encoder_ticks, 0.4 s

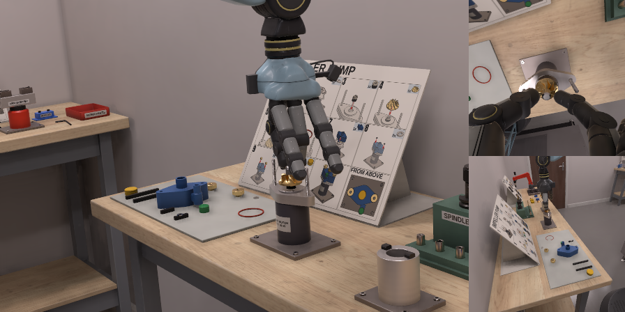R joints 72 75 66 84 109 -69 -84, 684 -454 1002, 0 0 -100, -2 -100 0, 21, tips 0 -23 176, 30 125 157, 0 21 178, -30 123 158. Torso joints 679. Base. Camera 226 -1652 1334, 28 93 -24, 95 -31 -8
2869,2903,2804,3000,3285,1260,1089,21,0,-23,176,30,125,157,0,21,178,-30,123,158,679,0,0,2048

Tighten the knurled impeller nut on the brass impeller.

2879,2927,2838,3000,3252,1232,652,20,0,-23,176,30,125,157,0,21,178,-30,125,157,679,0,0,2048
